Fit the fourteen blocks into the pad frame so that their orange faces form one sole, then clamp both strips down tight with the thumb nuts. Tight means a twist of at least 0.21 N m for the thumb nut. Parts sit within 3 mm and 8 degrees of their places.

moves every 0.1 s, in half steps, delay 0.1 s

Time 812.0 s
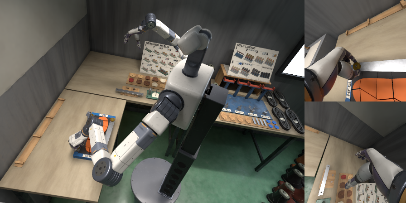C543 R491658560500600500410500543096t515488623i521606624m504606625r487607622l472604602e581652573 L430754405500600500593500536012t513472624i516434625m506456569r490459562l479460556e486690339

Lt497487497i505512497
Lt496486497i504513496
Lt497485498i504513497
Lt498485498i503514497
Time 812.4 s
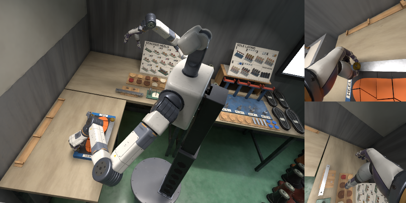C543 R491658560500600500410500543096t515488623i521606624m504606625r487607622l472604602e581652573 L430754405500600500593500536009t506471624i523437625m506456569r490459562l479460556e486690339

Lt500484498i501514497
Lt502485498
Lt497498500i503501500
Lt495501500i504498500
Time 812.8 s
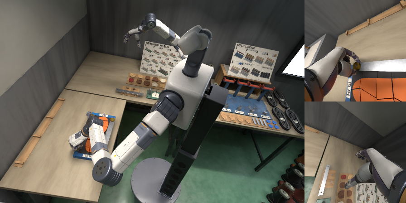C543 R491658560500600500410500543096t515488623i521606624m504606625r487607622l472604602e581652573 L430753405500600500593500536004t500467624i529441625m506456569r490459562l479460556e486690339

Lt496502500i504497500
Lt501505500i499494500
Lt509507500i492492500
Lt515508500i487492500
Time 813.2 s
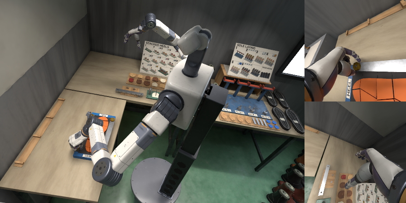C543 R491658560500600500410500543096t515488623i521606624m504606625r487607622l472604602e581652573 L430754405500600500593500536012t500472625i529434625m506456569r490459562l479460556e486690339

Lt514506500i486495500
Lt509500499i491501499
Lt504492498i497509498
Lt502487498i501514498
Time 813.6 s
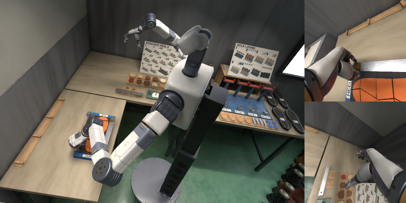C543 R491658560500600500410500543096t515488623i521606624m504606625r487607622l472604602e581652573 L430754405500600500593500536015t514474624i515433625m506456569r490459562l479460556e486690339

Lt499487498i502513498
Lt498488498
L500502500t498488497i503512497
Lt497488497i504512496
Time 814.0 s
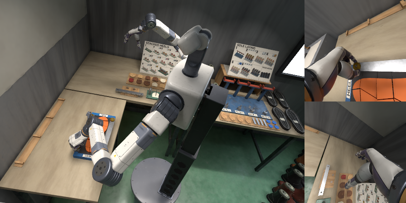C543 R491658560500600500410500543096t515488623i521606624m504606625r487607622l472604602e581652573 L430754405500600500593501536012t513472624i516434625m506456569r490459562l479460556e486690339

Lt497487497i505513496
Lt496485497i504513496
Lt497484498i503513497
Lt499484498i502514497
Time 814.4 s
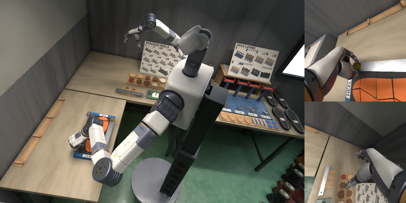C543 R491658560500600500410500543096t515488623i521606624m504606625r487607622l472604602e581652573 L430754405500600500593500536010t506471624i523437625m506456569r490459562l479460556e486690339

Lt501484498
Lt496497500i503502500
Lt496500500i504499500
Lt496501500i505498500
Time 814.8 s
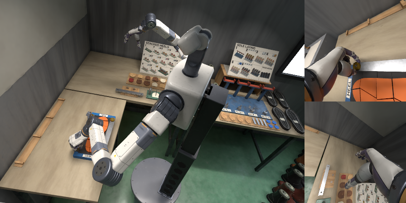C543 R491658560500600500410500543096t515488623i521606624m504606625r487607622l472604602e581652573 L430754405500600500593500536005t498468624i530440625m506456569r490459562l479460556e486690339

Lt499503500i502496500
Lt505507500i495493500
Lt513508500i488492500
Lt516507500i485494500
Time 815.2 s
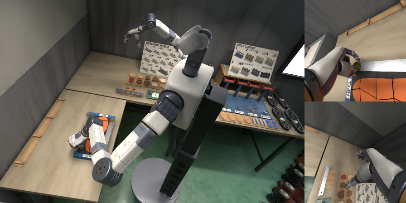C543 R491658560500600500410500543096t515488623i521606624m504606625r487607622l472604602e581652573 L430754405500600500593500536012t501472625i528434625m506456569r490459562l479460556e486690339

Lt512502499i489499499
Lt506495499i495506499
Lt502489498i499512498
Lt501487498i501513498
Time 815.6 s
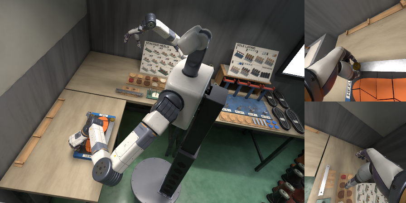C543 R491658560500600500410500543096t515488623i521606624m504606625r487607622l472604602e581652573 L430754405500600500593500536013t515473624i515434625m506456569r490459562l479460556e486690339

Lt498488497i502512497
Lt498488497i503512497
Lt497488497i504512497
Lt496487497i504512496
Lt496486497i505513496
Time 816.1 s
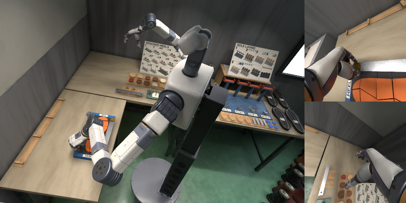C543 R491658560500600500410500543096t515488623i521606624m504606625r487607622l472604602e581652573 L430754405500600500593500536012t512472624i518435625m506456569r490459562l479460556e486690339

Lt496485498i504513497
Lt496484498i503514497
Lt497483498i501514497
L499500498500502500500i500514496
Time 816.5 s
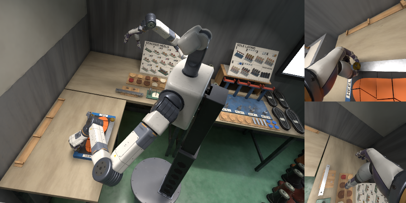C543 R491658560500600500410500543096t515488623i521606624m504606625r487607622l472604602e581652573 L430754405500600500593500536008t506470625i526438625m506456569r490459562l479460556e486690339

Lt494497499i504501500
Lt492500499i505498500
Lt494501499i503497500
Lt502505500i498494500
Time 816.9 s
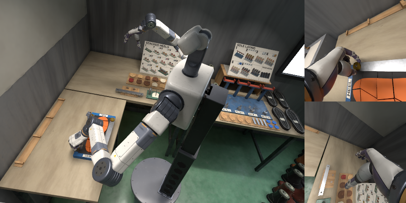C543 R491658560500600500410500543096t515488623i521606624m504606625r487607622l472604602e581652573 L430754405500600500594500535006t498469625i532439625m506456569r490459562l479460556e486690338

Lt510507500i491492500
Lt515508500i485493500
Lt513504499i486497499
Lt508498499i492503499
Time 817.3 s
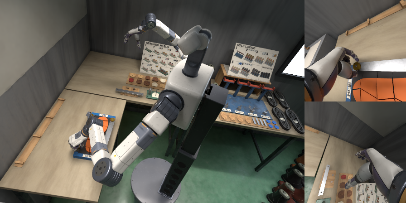C543 R491658560500600500410500543096t515488623i521606624m504606625r487607622l472604602e581652573 L430754405500600500594500535018t510476625i520430625m506456569r490459562l479460556e486690338

Lt503491498i498509498
Lt502487498i501513498
Lt499488498i502513498
Lt498488498
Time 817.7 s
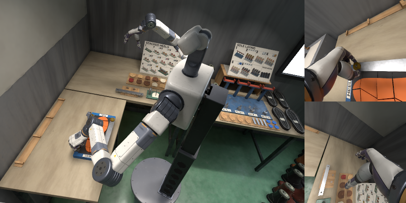C543 R491658560500600500410500543096t515488623i521606624m504606625r487607622l472604602e581652573 L430754405500600500594500535013t515473624i515434625m506456569r490459562l479460556e486690338

Lt497488497i504512497
Lt496487497i505513496
Lt495486497i505513496
L499502503t494485497i504514496
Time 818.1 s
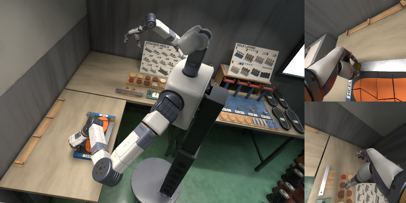C543 R491658560500600500410500543096t515488623i521606624m504606625r487607622l472604602e581652573 L430754405500600500594501535013t513473625i520434625m506456569r490459562l479460556e486690338

Lt494483497i504515496
Li502514497
L499502494t497484498
Lt498488499i499509498
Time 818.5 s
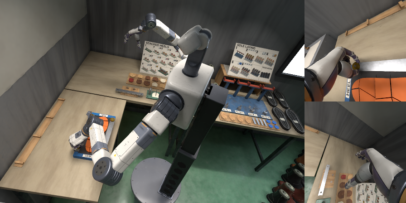C543 R491659561500600500410500543096t515488623i521606624m504606625r487607622l472604602e581652573 L430753406500600500594500535006t508470625i527441625m506456569r490459562l479460556e486690339

Lt494493499i501503499
Lt490498498i505496500
Lt489500498i505494501
Lt497503499i501492501
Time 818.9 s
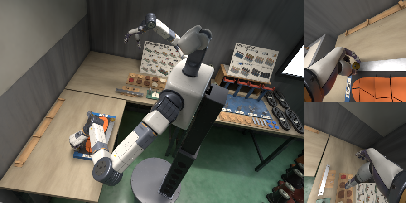C543 R491659560500600500410500543096t515488623i521606624m504606625r487607622l472604602e581652573 L430754405500600500594500535005t500469625i531441625m506456569r490459562l479460556e486690339

Lt507508499i492492500
Lt514508500i486492500
Lt514506500i486495500
Lt498499500i502501500m500500501r500500501l500500501
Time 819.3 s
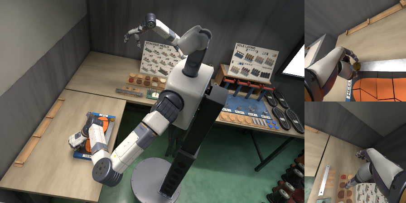C543 R491658560500600500410500543096t515488623i521606624m504606625r487607622l472604602e581652573 L430754405500600500594500535019t511477625i519429626m506456569r490459562l479460556e486690338

Lt501500500i500500501m500500504r500500502l500501503
Lt504501500i496499500m500500505r500500502l500502503
Lt507505500i495497500r500500502l500501503
L500500500t504504500i497497499m500500501r500500502
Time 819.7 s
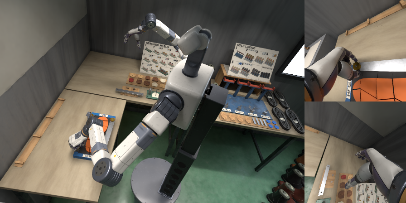C543 R491658560500600500410500543096t515488623i521606624m504606625r487607622l472604602e581652573 L430754405500600500594500535021t514478625i516429626m506456574r490459564l479461559e486690338

hold
L499500498r500501501
Li499499500
hold
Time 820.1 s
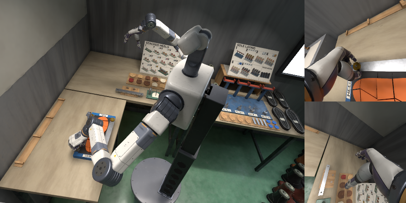C543 R491658560500600500410500543096t515488623i521606624m504606625r487607622l472604602e581652573 L429754405500600500594500535024t515480625i515426625m506456574r490460566l479461560e486690338

hold
Lt500494500i500505500
hold
Lt500494500i500505500
Lt500495500i500505500
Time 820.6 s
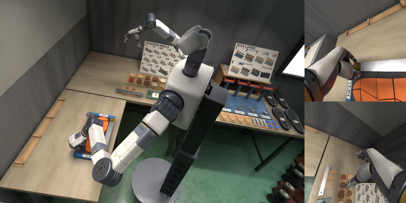C543 R491658560500600500410500543096t515488623i521606624m504606625r487607622l472604602e581652573 L430754405500600500594500535017t515475625i515430625m506456574r490460566l479461560e486690338

Lt500500499i500505500
Li500505500
Lt500494499i500504499
Lt501482496i502513496m500500498r500499498l500500498
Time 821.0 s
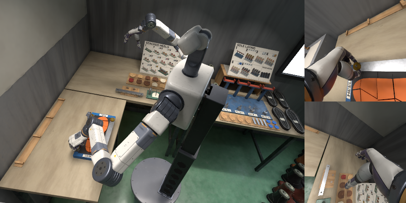C543 R491658560500600500410500543096t515488623i521606624m504606625r487607622l472604602e581652573 L429754405500600500594500535014t515475624i515434626m506456574r490460566l479461560e486690338

L502500499t502473492i504523492m500500497r500500497l501500497
Lt503470489i505526489m500500497r500500497
Li504527489m500500497r500500497l501499497
Lm500500497r500500497
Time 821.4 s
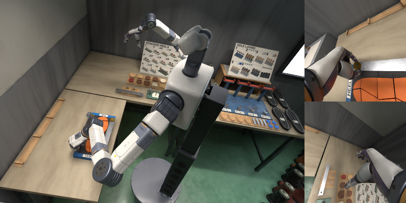C543 R491658560500600500410500543096t515488623i521606624m504606625r487607622l472604602e581652573 L430754404500600499593501536011t516472624i526436626m506456570r490460562l479461556e486689338

Lm500500497r500500497l500500498
Lt506472489m500500497r500500497l500500498
hold
Lt509472489i491522489m500500497r500499497l500499498
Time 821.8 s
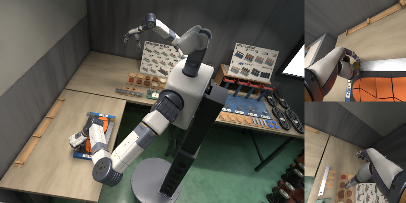C543 R491659560500600500410500543096t515488623i521606624m504606625r487607622l472604602e581652573 L430754405500600500594500535006t513470624i529441624m507456567r490460559l479460554e486690338

Lt510472489i491523489m500500497l500499498
hold
Lt512472489i499523489m500499498r500499499l500499499
Li501523490
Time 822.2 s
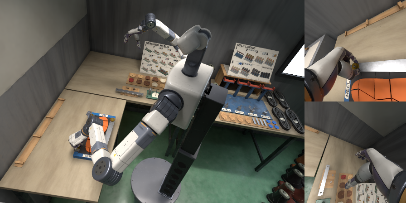C543 R491659561500600500410500543096t515488623i521606624m504606625r487607622l472604602e581652573 L429754406499600500594500534008t519470624i517438625m507456564r490459557l478459552e486690339

Lt505473489i502523490r500499499
Lt498476491r499499499
Lt493478492
hold
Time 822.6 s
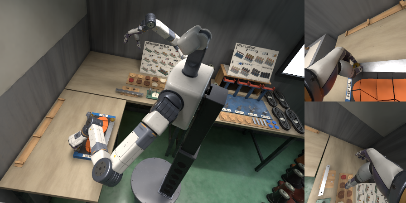C543 R491659560500600500410500543096t515488623i521606624m504606625r487607622l472604602e581652573 L429754405499600500594501535005t528466623i515437625m507455563r490458556l478458551e486690338

L503500496500504500500t491479492i505525490r500499500
L503500496500510500500
L503500496500514500500t491478491i503525489
L501500497500512500500
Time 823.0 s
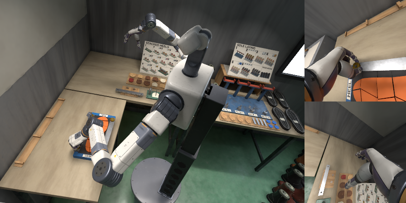C543 R491658560500600500410500543096t515488623i521606624m504606625r487607622l472604602e581652573 L430754405499600500596501529008t522469624i524438625m507455563r490457556l478458551e486689337

L500500496500512500500t496475490i496525488
L499500494500514500500
L501500493500514500500
L501500493498514501500
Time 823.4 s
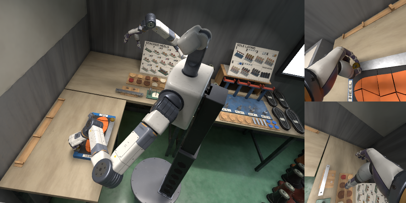C543 R491659560500600500410500543096t515488623i521606624m504606625r487607622l472604602e581652573 L429754405499600501598500521008t522469624i522438625m507455563r490457556l478458551e487687335

L501500493497514499500
L499500494497514499500
L499502494500514500500
L501500493500514500500
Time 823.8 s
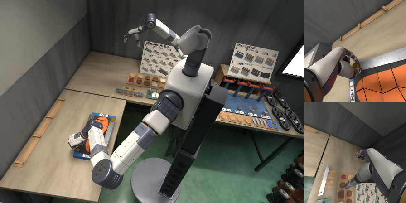C543 R491659561500600500410500543096t515488623i521606624m504606625r487607622l472604602e581652573 L429754406500600500599500512008t522469624i522438625m507455563r490457556l478458551e487685334

L501500493500516500500
L499500494498514501500
L499500494498514501500
L499500494500514500500
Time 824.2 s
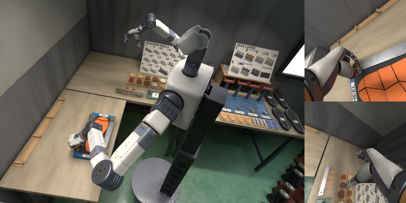C543 R491659560500600500410500543096t515488623i521606624m504606625r487607622l472604602e581652573 L429754406499600500600501502007t523469624i522438625m507455563r490457556l478458551e487683332

L501500493500514500500
L499500489498514501500
L497500486498514501500t499476491i497520491
L497500486498514501500
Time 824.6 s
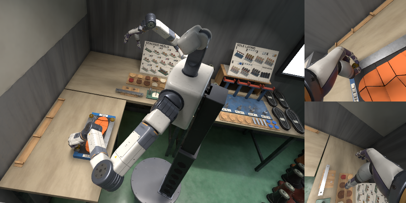C543 R491659561500600500410500543096t515488623i521606624m504606625r487607622l472604602e581652573 L430754407499600501600501493003t521467623i523442624m507455563r490457556l478458551e487682331

L497500486498512501500
L495500487498512501500
L495500487498512501500t498478491i496521490
L495500487498514501500
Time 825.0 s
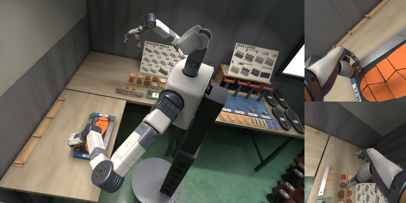C543 R491659561500600500410500543096t515488623i521606624m504606625r487607622l472604602e581652573 L430754407499600501599501483001t522465623i524443624m507455563r490457556l478458551e487680329

L495500487498514501500
L496500484497512499500i500520490
L495500482497512499500
L495500482498512501500
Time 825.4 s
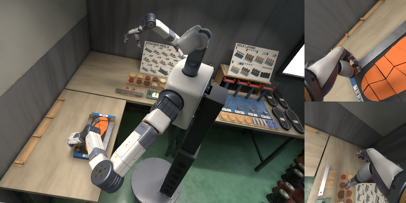C543 R491659561500600500410500543096t515488623i521606624m504606625r487607622l472604602e581652573 L430754407500600501596501472000t522464623i518442624m507455563r490457556l478458551e487678328

L495500482498512501500
L495500482498512501500
L495500482498512501500t497481492
L495500482498512501500
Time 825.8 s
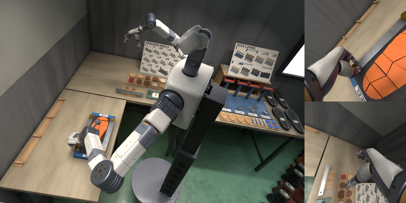C543 R491659561500600500410500543096t515488623i521606624m504606625r487607622l472604602e581652573 L430754407499600502593501463000t522463623i517442624m507455563r490457556l478458551e487676327

L495500482496512502500
L495502482496512502500t495481492
L495502482497512499500
L495500482497512499500
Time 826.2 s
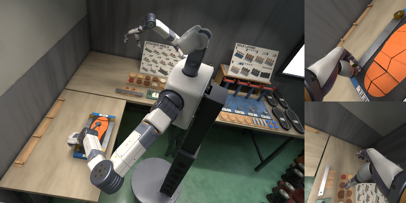C543 R491659561500600500410500543096t515488623i521606624m504606625r487607622l472604602e581652573 L430754407499600501589501454000t523463623i517442624m507455563r490457556l478458551e487675326

L495500482498512501500t493482492
L494500483498512501500t495481491i503520491
L494500483498512501500
L494500483498512501500t495479491i502522490
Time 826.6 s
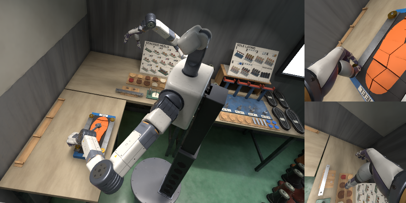C543 R491659561500600500410500543096t515488623i521606624m504606625r487607622l472604602e581652573 L431754407500600502584501446000t524460621i522445623m507455563r490457556l478458551e487673325

L492498484496512502500
L488498481496512502500
L487498475496512502500t497486494i504518492
L487498475498512501500
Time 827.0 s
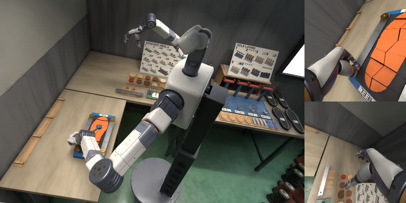C543 R491659561500600500410500543096t515488623i521606624m504606625r487607622l472604602e581652573 L431754408500600502579501439000t522455620i517446622m507455563r490457556l478458551e487672325

L488498477496512502500i504519492
L486500478497510504500t496485493i504520491
L486500478496510502500i504521490
L488500477496510502500i504521490
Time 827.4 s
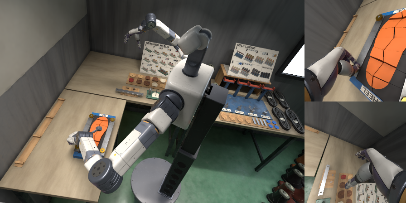C543 R491659561500600500410500543096t515488623i521606624m504606625r487607622l472604602e581652573 L431754408500600502573501431000t523454620i517446623m507455563r490457556l478458551e486670325

L488500477496508502500t496484493
hold
Li503522489
Lt495484492i504523489
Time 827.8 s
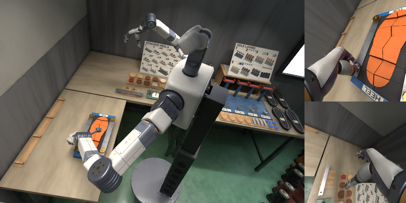C543 R492659561500600500410500543096t515488623i521606624m504606625r487607622l472604602e581652573 L431754408500600501569501428000t524453621i518446624m507455563r490457556l478458551e485669325

L489502479498498501500
hold
L489502479
L491502482t495487493i504520490m500500501
L496502488t493502500i501506497m500501504r500501502l500501501
L499502494t492522503i499486501m500503506r500502507l501502506
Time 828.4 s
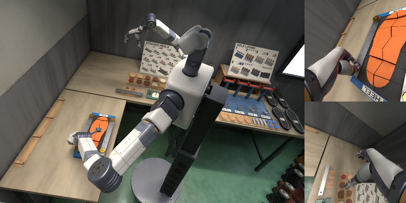C543 R491659561500600500410500543096t515488623i521606624m504606625r487607622l472604602e581652573 L431754408499600502570502428000t523453621i516446624m507455563r490457556l478458551e485670325

L503502496t492529504i498478502m500501509r500502508l501502507
L502498499t492529503i498477502
L502496499t493523500i500489500r500501503l500501502
L501490502t498507500m500500502r500500502l500500502
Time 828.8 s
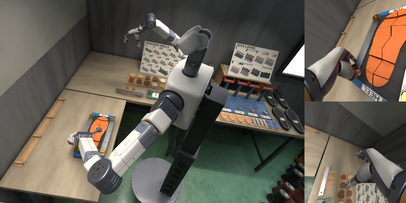C543 R491658560500600500410500543096t515488623i521606624m504606625r487607622l472604602e581652573 L432754408499600501570501429027t515482624i515424626m507457573r490459564l479461558e486670325

L499486503t500499500i500501500
L498484501t501495500r500500501
L500484500t501497500
L502488499
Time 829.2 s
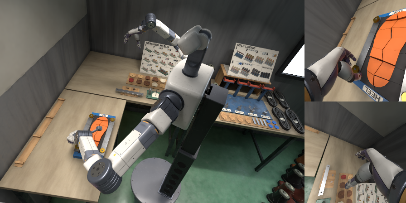C543 R491659560500600500410500543096t515488623i521606624m504606625r487607622l472604602e581652573 L431751408499600501570501429028t514484624i515424626m507457574r490460566l479461560e486668325

L500492500
L500494500
hold
hold
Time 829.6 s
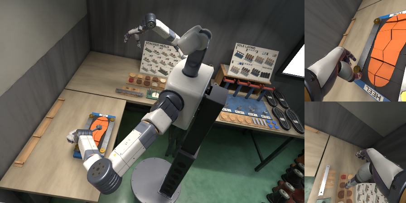C543 R491658560500600500410500543096t515488623i521606624m504606625r487607622l472604602e581652573 L431749408499600501570501429028t515483624i515424626m507457574r490460566l479461560e486668324

hold
L499502498500494500500
L499502498500486500500
L499502498500478500500
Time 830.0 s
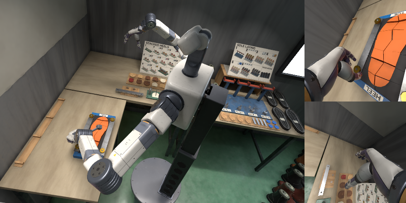C543 R491658560500600500410500543096t515488623i521606624m504606625r487607622l472604602e581652573 L431749408499600501573501432028t515483624i515424626m507457574r490460566l479461560e486668324

L497500499500472500500e499508503
L496500497500466500500
L497498499500462500500
L498500496500462500500
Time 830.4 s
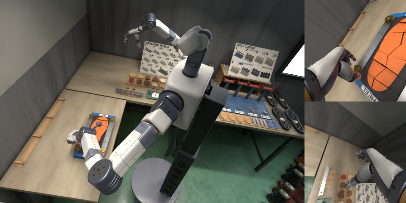C543 R491658560500600500410500543096t515488623i521606624m504606625r487607622l472604602e581652573 L431749407499600501587501451028t515483624i515424626m507457574r490460566l479461560e486671325

L498500496500462500500
L497500495500462500500
L498500496500462500500
L498500496499464498500
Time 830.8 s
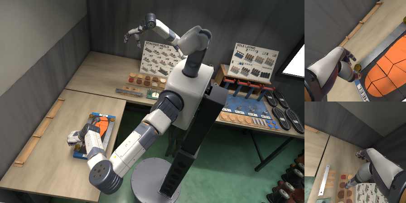C543 R491658560500600500410500543096t515488623i521606624m504606625r487607622l472604602e581652573 L430749406499600501597501476028t515483624i515424626m507457574r490460566l479461560e486675327

L496500497499464498500
L496500497498462501500
L498502496498462501500
L498502496500462500500
